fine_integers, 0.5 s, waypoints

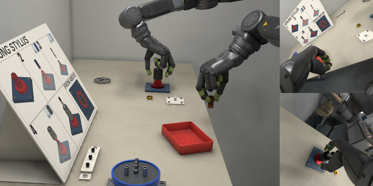R 506 -200 64, 0 1 -100, -97 26 0, 48, tips 15 15 124, 24 78 126, 6 78 126, -10 40 66, -22 39 59. L 413 143 91, 0 0 -100, -100 0 0, 8, tips 14 -35 124, 24 -56 125, 6 -59 125, -10 -43 56, -22 -42 51. Base. Camera 729 1066 427, -12 -94 -33, -99 11 3
50588,-20032,6366,-19087,24928,83,4850,1531,1489,12441,2391,7837,12567,609,7840,12580,-984,4019,6571,-2161,3939,5920,41336,14278,9096,-22172,22234,28,782,1437,-3476,12411,2361,-5634,12516,647,-5882,12498,-1021,-4260,5612,-2215,-4157,5082,0,0,0

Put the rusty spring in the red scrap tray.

50599,-20071,6349,-19137,24920,28,3730,1531,1989,12441,2391,7237,12567,609,7240,12580,-993,3989,6529,-2147,3944,5915,41331,14243,9095,-22168,22231,40,0,1408,-4231,12157,2313,-5401,12454,648,-5392,12301,-1066,-4301,5659,-2182,-4158,5072,2,-4,1
